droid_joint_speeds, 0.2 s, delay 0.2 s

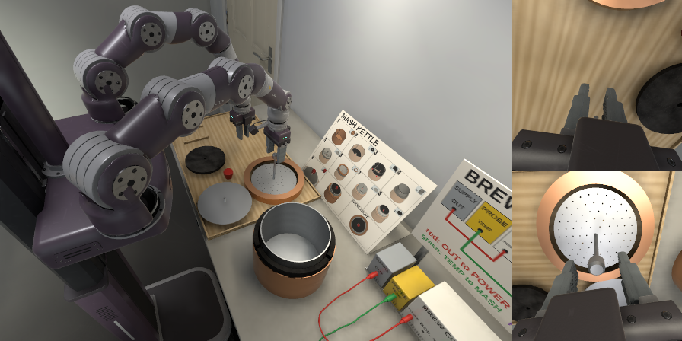R joints -31 74 9 48 0 49 23, 528 87 154, 0 -1 -100, 14 -99 1, 56. L joints 16 59 28 68 0 25 -96, 489 309 101, 0 0 -100, -98 -18 0, 22. Torso joints 928. Base. Camera 151 -585 819, 29 65 -70, 91 -40 0

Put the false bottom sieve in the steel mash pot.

[0.01, 0.16, -0.02, -0.11, 0.00, -0.02, -0.01, 0.41, 0.00, 0.00, 0.00, 0.00, 0.00, 0.00, 0.00, 0.77, 0.000, 0.000, 0.000, 0.00]
